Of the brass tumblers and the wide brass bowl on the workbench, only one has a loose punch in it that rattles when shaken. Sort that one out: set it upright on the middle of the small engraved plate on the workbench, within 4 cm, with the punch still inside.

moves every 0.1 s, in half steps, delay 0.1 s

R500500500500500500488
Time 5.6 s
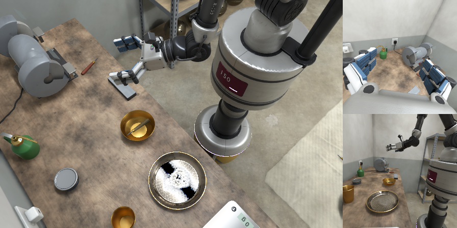C561 R462656380404529497498501600120e544559394

R509506495503498497500
R520518486506496493477
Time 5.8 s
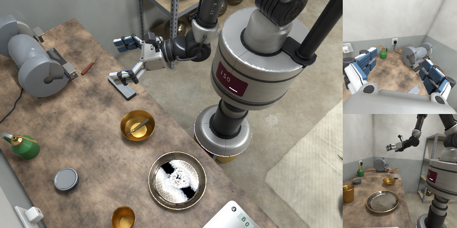C561 R462656380404529497498501600117e544559394

R537532474510492488500
R551546464515488482477
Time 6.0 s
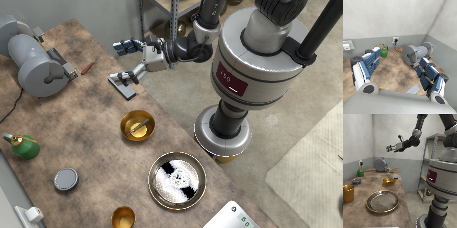C561 R464658378405532497496499600102e544559394

R561558458517484477500
R567566456521482475480
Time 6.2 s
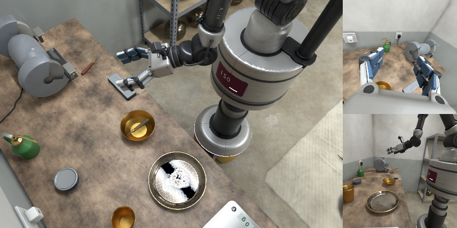C561 R469663374408538494491494599088e545559391

R571572455522482473500
R571576455522482473480
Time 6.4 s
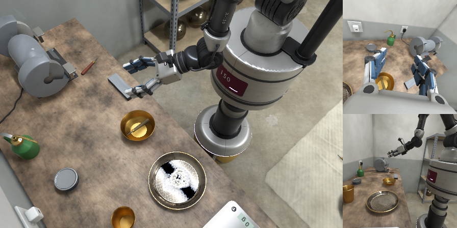C561 R476669370412546492485488598076e547560388

R570578457520482473500
R565582461520482473479
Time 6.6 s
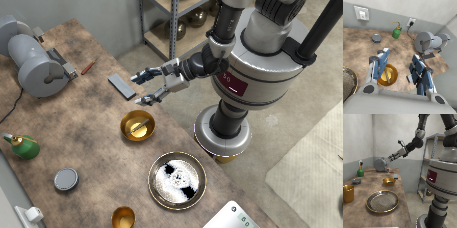C561 R483677366417554491478483596064e548561384

R560586461522482473500
R555590463522482473480
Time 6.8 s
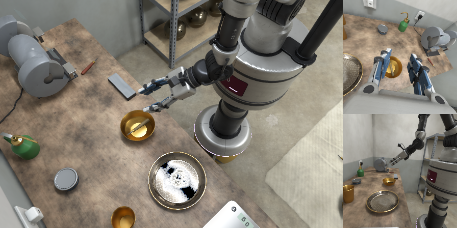C561 R489685362422562490471478593051e548563380

R545594466521480471500
R534598471519482472500
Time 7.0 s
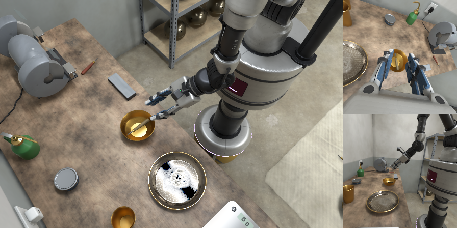C561 R494694359428569491463474589039e548567375

R517594477518482474500
R502586482517484477500
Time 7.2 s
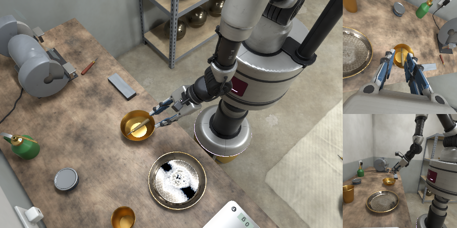C561 R497703356436576491455472585035e546571371

R490568489515488482500
R485548493510492488500
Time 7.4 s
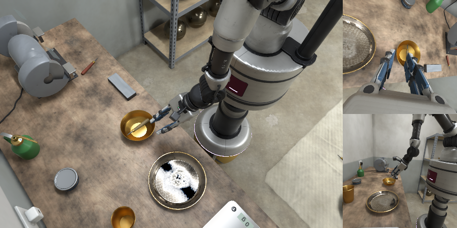C561 R497711354442581493449470581035e543577368

R489528498505494492500
hold
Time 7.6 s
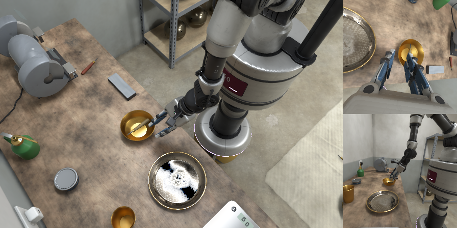C561 R496716354445583495446470579035e540580367

R498502501
hold
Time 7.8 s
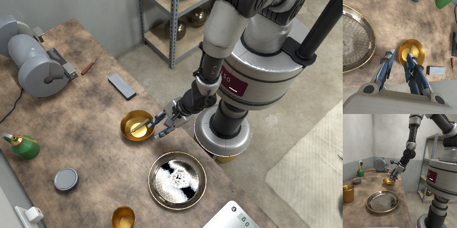C561 R495716354446584494445470578035e539581368

hold
R487520500
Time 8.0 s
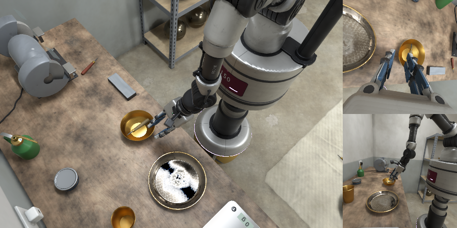C561 R495716354446584494445470578035e539581368

R475540501
R460562500
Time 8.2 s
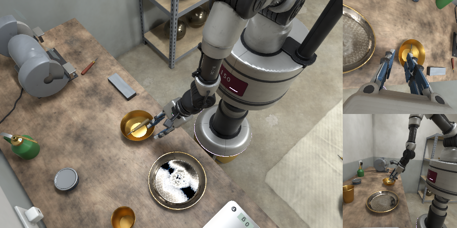C561 R494718354446584494445470578035e538582367

R454568498
R459564498
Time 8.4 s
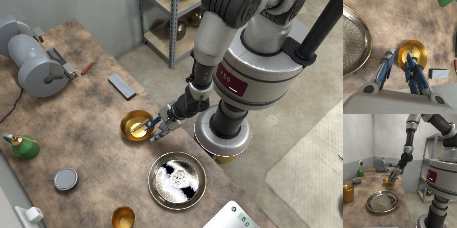C561 R490725354446584494445470578035e534588367

R467552497
R475540496
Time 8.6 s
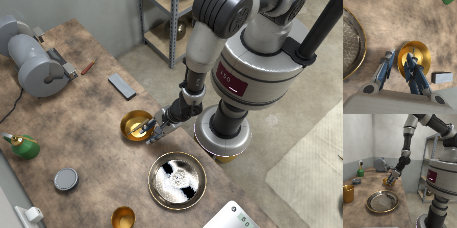C561 R486731353446584494445470578035e530594366

R480530499
R487518500
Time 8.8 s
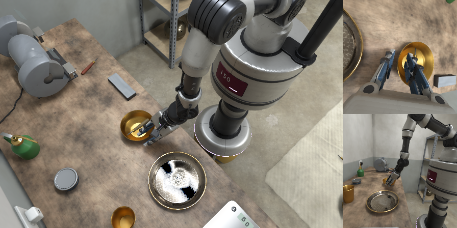C561 R483735353446584494445470578035e528599366

hold
R499500498
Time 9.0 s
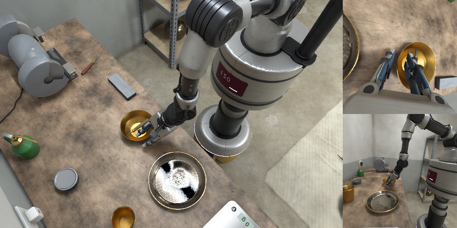C561 R482736353446584494445470578035e527601366

R502498499500500500465
hold
R500500500
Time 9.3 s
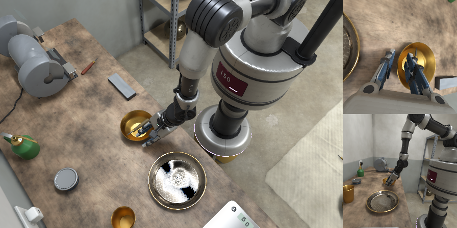C561 R482736353446584494445470578035e527601366

hold
hold
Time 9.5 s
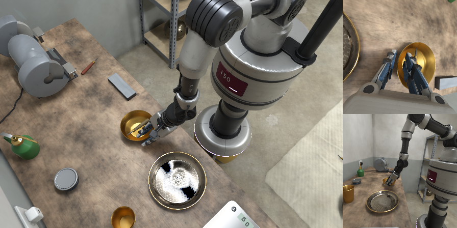C561 R482736353446584494445470578023e527601366

hold
hold
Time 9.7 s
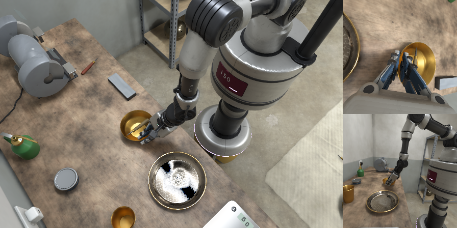C561 R482736353446584494445470578010e527601366

hold
R500498500
